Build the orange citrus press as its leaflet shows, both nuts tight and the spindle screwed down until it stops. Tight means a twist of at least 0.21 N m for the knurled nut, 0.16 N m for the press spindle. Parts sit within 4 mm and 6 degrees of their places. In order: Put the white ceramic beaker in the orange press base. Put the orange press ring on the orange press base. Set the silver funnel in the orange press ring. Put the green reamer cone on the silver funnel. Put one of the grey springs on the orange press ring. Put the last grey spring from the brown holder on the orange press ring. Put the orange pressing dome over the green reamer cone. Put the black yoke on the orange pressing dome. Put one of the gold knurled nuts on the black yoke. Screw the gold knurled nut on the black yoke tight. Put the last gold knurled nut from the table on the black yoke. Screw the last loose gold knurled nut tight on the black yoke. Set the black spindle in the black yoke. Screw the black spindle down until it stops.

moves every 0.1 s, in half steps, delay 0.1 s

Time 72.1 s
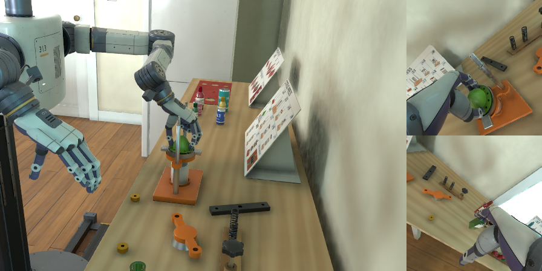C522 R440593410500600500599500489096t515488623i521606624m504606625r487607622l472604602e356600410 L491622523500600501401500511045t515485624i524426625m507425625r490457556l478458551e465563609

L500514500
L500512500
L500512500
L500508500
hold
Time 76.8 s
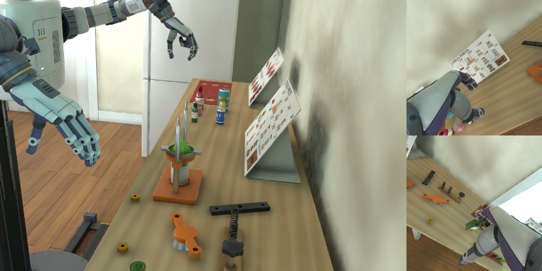C522 R440579410500600500599500489096t515488623i521606624m504606625r487607622l472604602e356588409 L484571610500600500401500511052t515487624i524420625m507420625r490460566l479461560e408544676

R500466500e495460506 L498466499e497454500
R500482500 L500482500
hold
hold
hold
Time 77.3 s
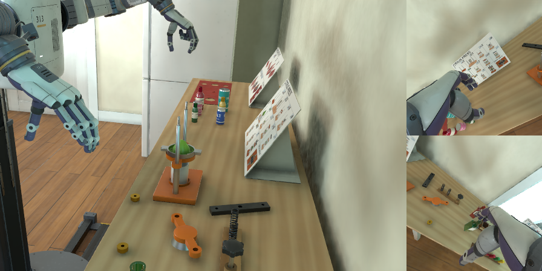C522 R440574410500600500599500489096t515488623i521606624m504606625r487607622l472604602e356580410 L484566610500600500401500511052t515487624i524420625m507420625r490460566l479461560e408536676

hold
hold
B500499503
B500497513
B500494527
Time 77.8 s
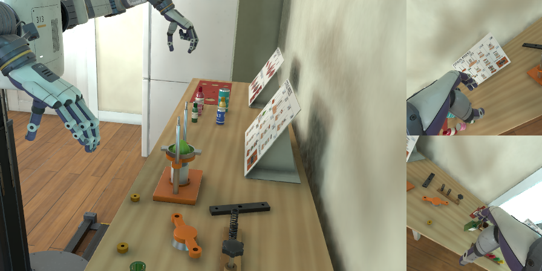C522 R441573411500600500599500490096t515488623i521606624m504606625r487607622l472604602e356580409 L483565610500600500401500511052t515487624i524420625m507420625r490460566l479461560e408536676

R500500500 B500491543
B499489555
B499486566
B498484572
B497483577
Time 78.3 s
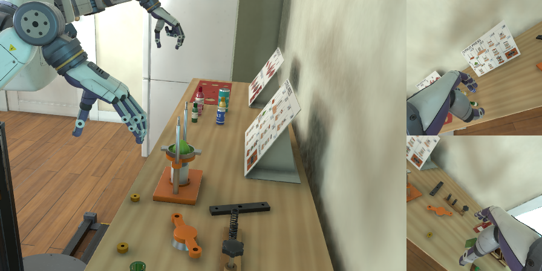C522 R462573422500600500600500508096t515488623i521606624m504606625r487607622l472604602e376580406 L468565627500600500400500492052t515487624i524420625m507420625r490460566l479461560e385536678

B496484577
B496485576
B496486571
B495488563
B495490552
